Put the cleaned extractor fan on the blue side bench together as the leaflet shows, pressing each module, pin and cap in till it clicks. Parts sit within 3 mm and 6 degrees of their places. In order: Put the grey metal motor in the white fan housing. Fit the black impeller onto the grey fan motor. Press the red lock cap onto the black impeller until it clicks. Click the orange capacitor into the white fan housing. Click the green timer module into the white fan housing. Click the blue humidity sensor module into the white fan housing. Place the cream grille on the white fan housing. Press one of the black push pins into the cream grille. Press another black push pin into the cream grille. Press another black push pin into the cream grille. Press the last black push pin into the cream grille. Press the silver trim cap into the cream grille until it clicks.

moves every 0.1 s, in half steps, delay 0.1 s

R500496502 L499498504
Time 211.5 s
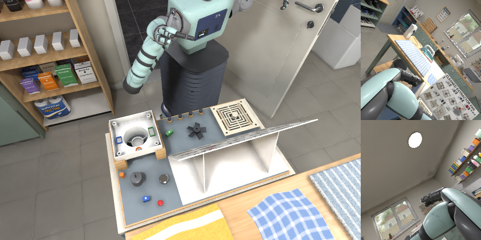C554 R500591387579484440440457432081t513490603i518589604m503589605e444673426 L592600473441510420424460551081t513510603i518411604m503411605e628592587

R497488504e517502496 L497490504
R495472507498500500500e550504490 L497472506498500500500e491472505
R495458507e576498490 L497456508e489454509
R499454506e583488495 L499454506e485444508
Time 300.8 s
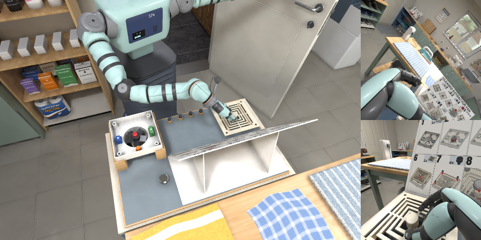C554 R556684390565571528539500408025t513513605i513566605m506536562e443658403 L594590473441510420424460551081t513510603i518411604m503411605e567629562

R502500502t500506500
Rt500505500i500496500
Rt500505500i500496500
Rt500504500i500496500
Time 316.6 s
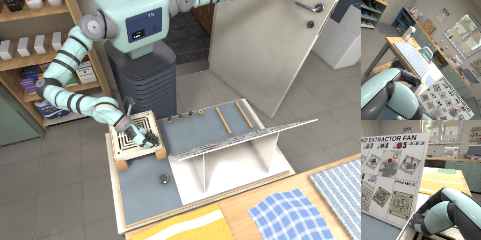C554 R477667347568571520533495406003t516529604i513551605m505538552e373648392 L593590473441510420424460551081t513510603i518411604m503411605e567629562

R498494500
hold
hold
hold
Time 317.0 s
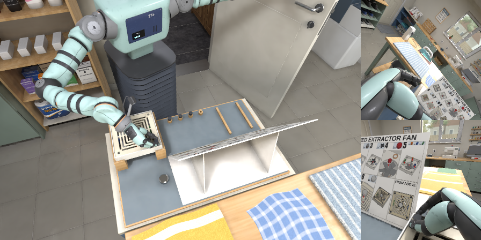C554 R477667347568571520533495406003t514529605i513551605m505538552e373647392 L593590473441510420424460551081t513510603i518411604m503411605e567629562

R498496500t498509497i502492497
Rt499503499i500497499
Rt500499500i500501500
hold
R498496502t500499500i500502500
R498496502t500498500i500503500
Rt500494500i500505500m500500501
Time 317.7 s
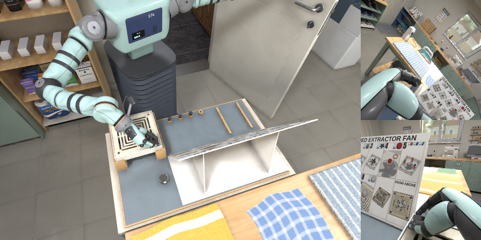C554 R477667347568571520533495406007t514526605i513553605m505538552e373647392 L593590473441510420424460551081t513510603i518411604m503411605e567629562

Rm500500502
Rt499496500m500498506
R498492502m500499507
R498476502m500499506
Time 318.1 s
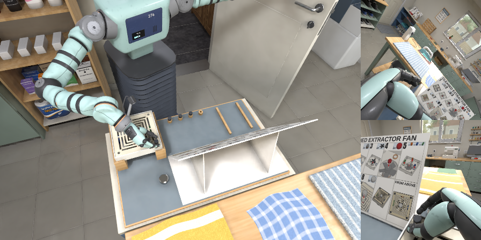C554 R477666346568571520533495406013t514521605i513557605m505537556e373647392 L593590473441510420424460551081t513510603i518411604m503411605e567629562

R503462510500498500500m500499503
R514454532500496500500m500500502
R527458558502496500500t500496500i500504501m500500502
R538478580502494500500t500495500i500505501
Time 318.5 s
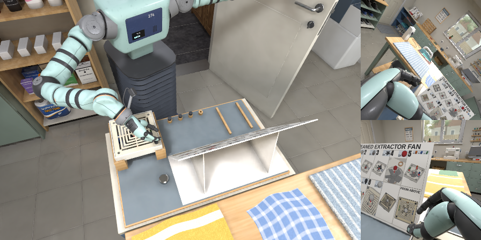C554 R481658353567571522535496406014t513520605i513558605m505536561e374643391 L593590473441510420424460551081t513510603i518411604m503411605e567629562

R544500593502490500500i500504500
R546516597504490501500
R546528593504490501500
R545538589504490501500
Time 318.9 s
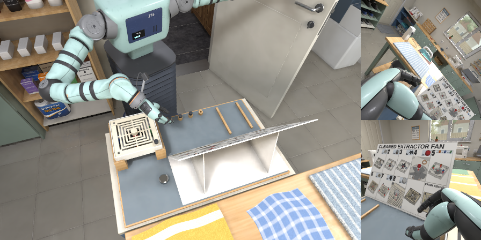C554 R490660371565571527540498408020t513516605i513562605m505536562e378646390 L593590473441510420424460551081t513510603i518411604m503411605e567629562

R546546581502490500500
R546554568502492500500
R541552554502494500500
R532540534
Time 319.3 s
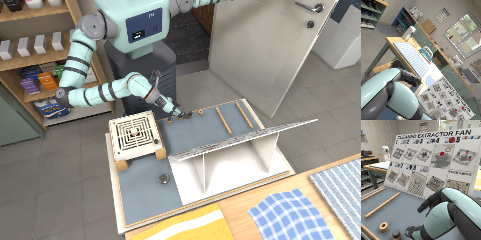C554 R501673389563571532546499411021t513516605i513562605m505536562e390659392 L593590473441510420424460551081t513510603i518411604m503411605e567629562

R520526519
R505512509
R498502502
hold
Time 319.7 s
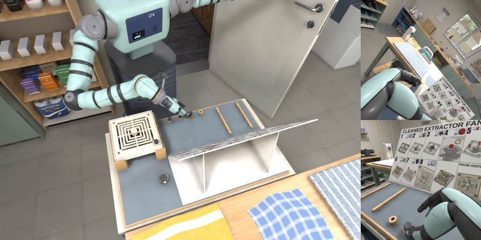C554 R504677391563571533546500411021t513516605i513562605m505536562e393663393 L593590473441510420424460551081t513510603i518411604m503411605e567629562

hold
hold
R503506504
R509516507
R513522508
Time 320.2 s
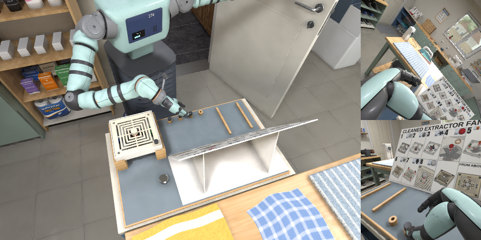C554 R505678392563571533546500411021t513516605i513562605m505536562e394664394 L593590473441510420424460551081t513510603i518411604m503411605e567629562

R515524508502500500500
R513520508
R509514507t500505500i500498500
R505508505t500507500i500496500
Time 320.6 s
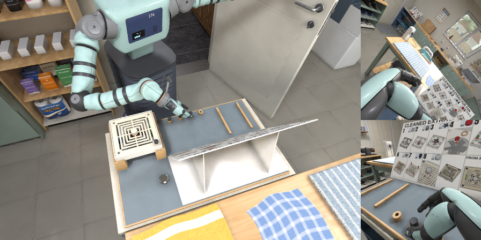C554 R508683393563571533547501412021t513516605i513562605m505536562e397667396 L593590473441510420424460551081t513510603i518411604m503411605e567629562

hold
R498498502t500506500i500496500
Rt500505500i500496500
R498498500t499505500i499496500
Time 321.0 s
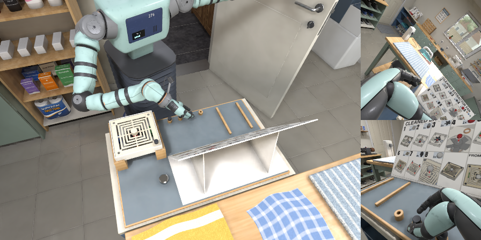C554 R509684394563571533546501411012t513523605i513559605m505536562e398668396 L593590473441510420424460551081t513510603i518411604m503411605e567629562

Rt499505500i499496500
Rt500505500i500496500
Rt500506500i500495500
Rt500502499i500499500
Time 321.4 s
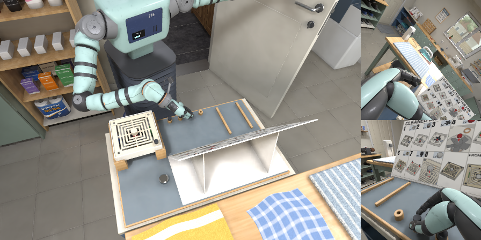C554 R509684393563571533546501411005t513528605i513555605m505536562e398668396 L593590473441510420424460551081t513510603i518411604m503411605e567629562

Rt501506498i501495499
Rt501511496i502490497m500500498
Rt501513495i502487495m500500497
R498494502i502488496
